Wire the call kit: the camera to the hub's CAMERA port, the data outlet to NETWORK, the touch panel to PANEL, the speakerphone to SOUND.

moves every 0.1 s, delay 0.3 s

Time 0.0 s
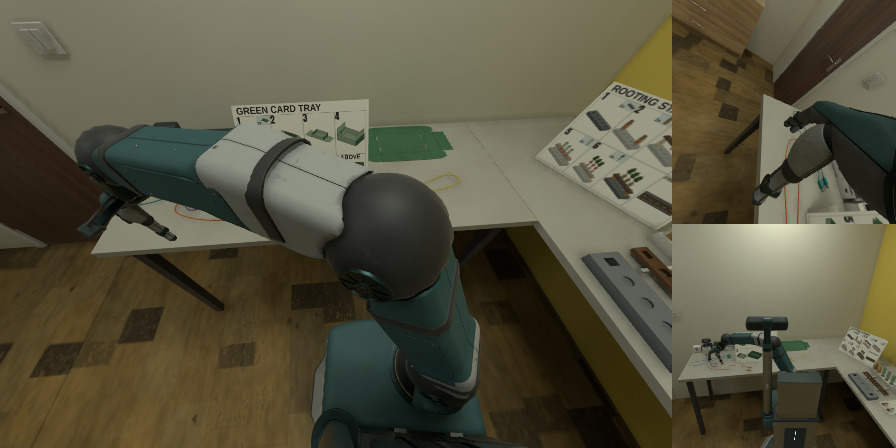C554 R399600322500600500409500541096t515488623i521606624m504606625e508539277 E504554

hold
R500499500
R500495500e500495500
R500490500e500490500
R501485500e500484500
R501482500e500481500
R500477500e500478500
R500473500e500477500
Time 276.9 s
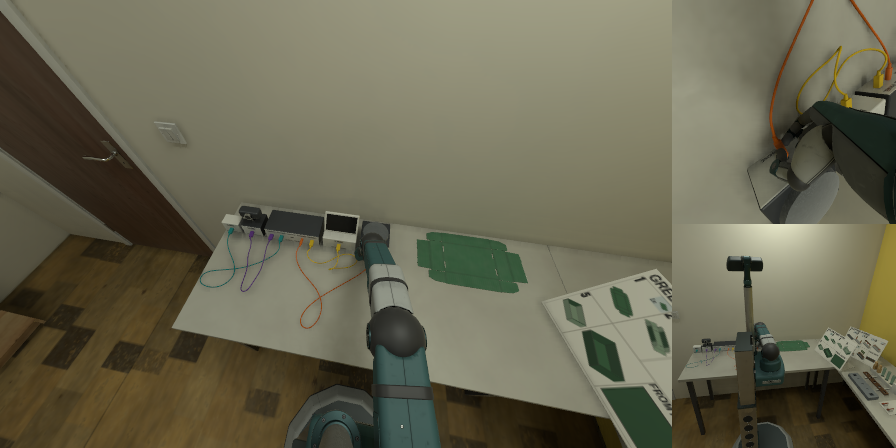C554 R536712367561568540422562513002t518534607i519556607m507545562e523610271 E600554

hold
R500500503500500500500
hold
hold
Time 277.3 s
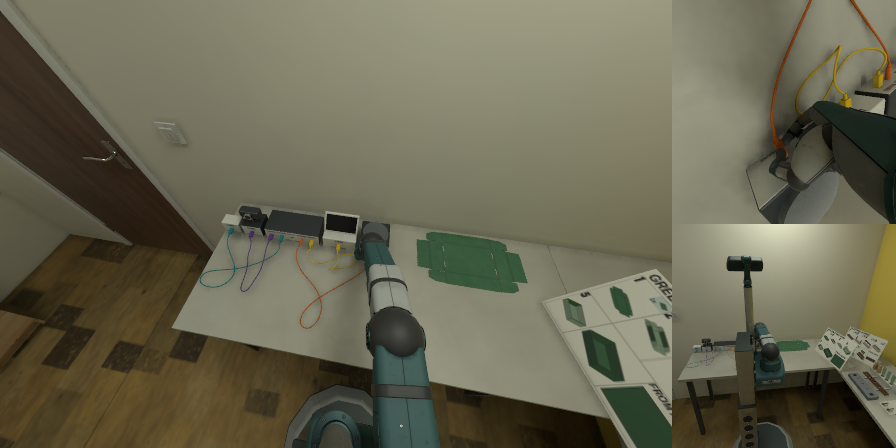C554 R536712368561569540422562513002t519534607i519556607m507545562e523611271 E600554

R500500500
hold
hold
hold
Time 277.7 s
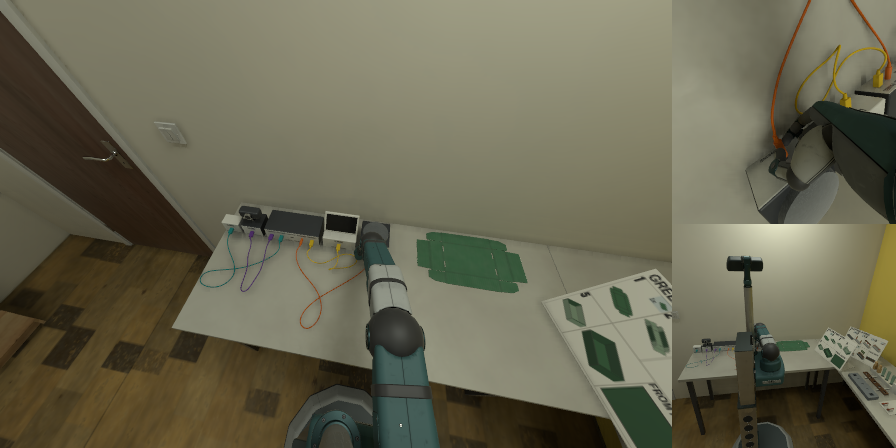C554 R536712368561569540422562513002t519533607i519556607m507545562e523612271 E600554

R500500500
Rt499512493i502491495
hold
hold
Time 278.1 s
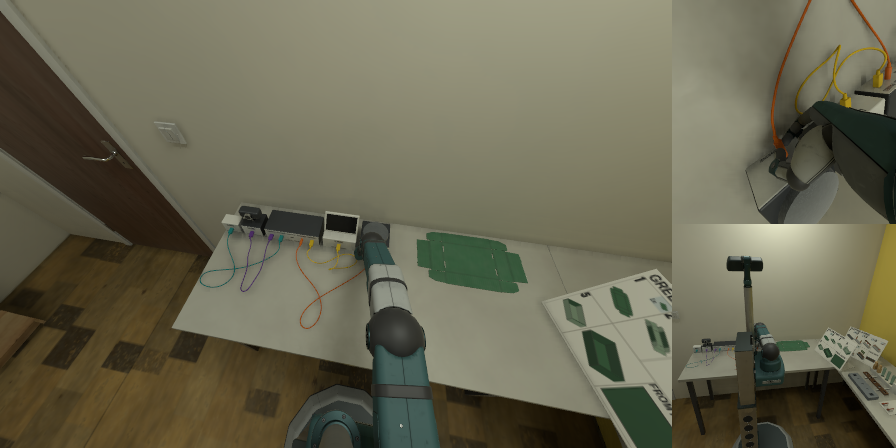C554 R536712368561569540422562513002t519534607i519556607m507545562e523611271 E600554

Rt499511494i501491495
Rt499505498i500495498
Rt500499500i500500499
Rt500497500i500502500
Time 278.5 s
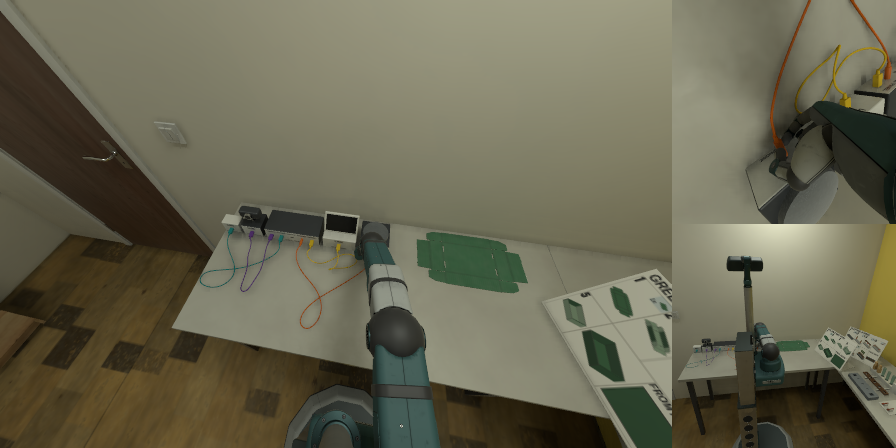C554 R536712368561568540422561513002t519534607i520556608m507545562e523611271 E600554

Rt500495500i500505500
Rt500494500i500508500m500499503
Rt500497500i499506500m500498507
Rt499500500m500498508
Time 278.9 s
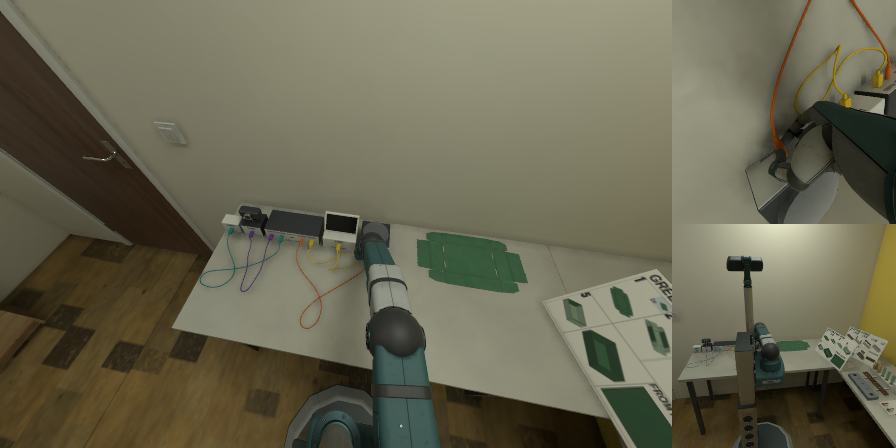C554 R536712368561569540422562513004t518532607i519557607m507545562e523611271 E600554

Rm500499507
R500500499m499501505
R500500498t500501500
R500500495m500501502
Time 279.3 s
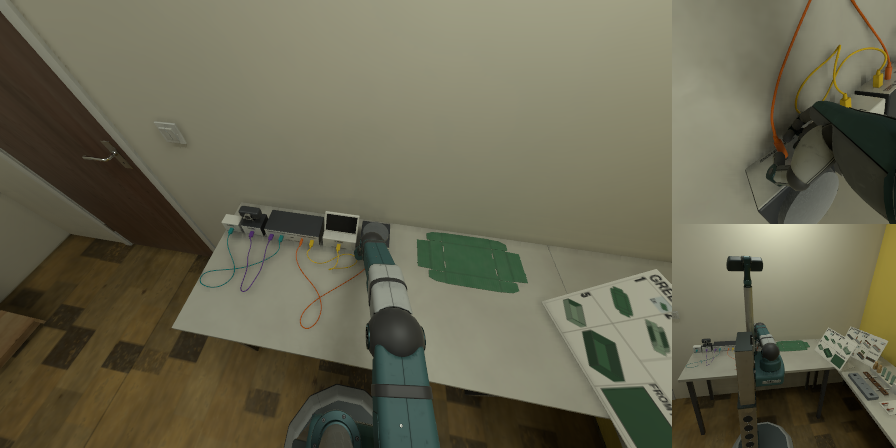C554 R536712368561569540422562513010t518528607i518564607m507543570e523611271 E600554

R500500492
R500501491m500500501
R500501492
R500501495
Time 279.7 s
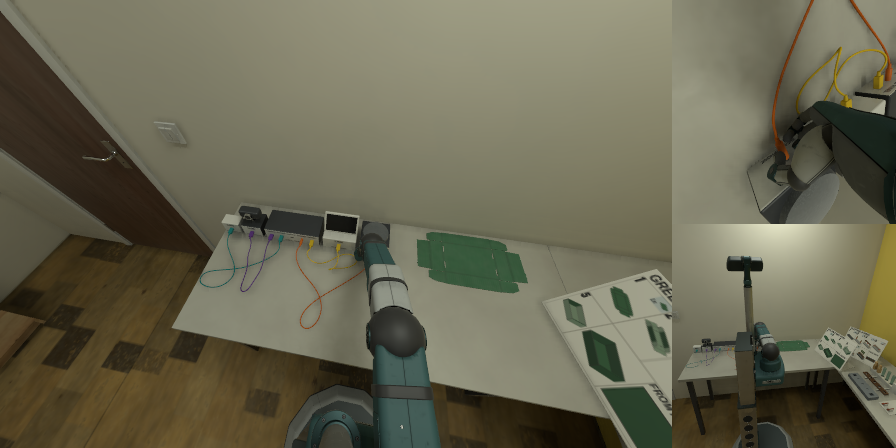C554 R536713366561569540422562513010t517529607i518564608m506544574e523609270 E600554

hold
hold
R500500499
R500499497
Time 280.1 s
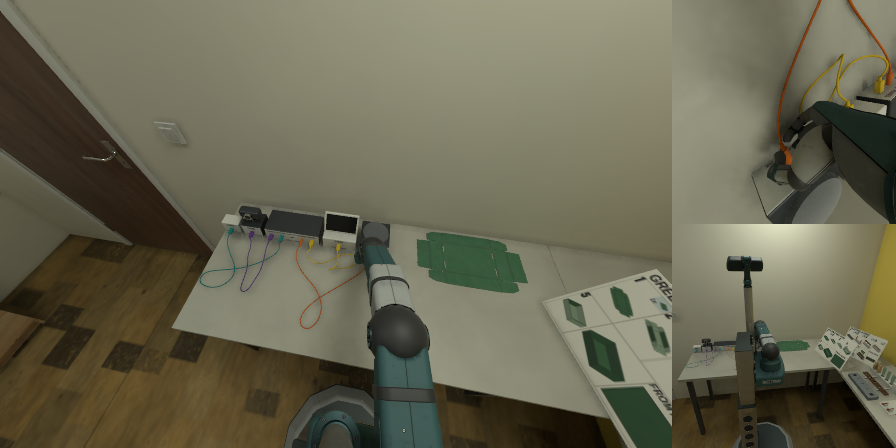C554 R536713364561568540422562513009t517529607i518564608m506544574e523606270 E600554

R500498495
hold
hold
hold
hold
